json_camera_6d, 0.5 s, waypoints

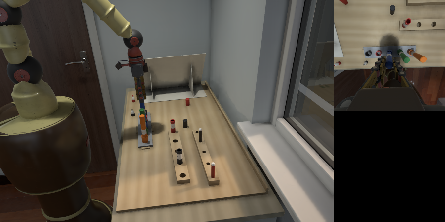R -124 -66 1213, 7 87 50, 10 49 -87, 22. Base. Camera 732, -7 -87 -49
{"arm": {"position": [-0.124, -0.066, 1.213], "rotation": [0.992, -0.115, 0.055, 0.105, 0.488, -0.867], "gripper": 0.022}, "base": [0.000, 0.000, 0.000]}

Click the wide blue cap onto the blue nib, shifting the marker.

{"arm": {"position": [-0.127, -0.065, 1.214], "rotation": [0.992, -0.114, 0.056, 0.105, 0.488, -0.866], "gripper": 0.012}, "base": [0.000, 0.000, 0.000]}
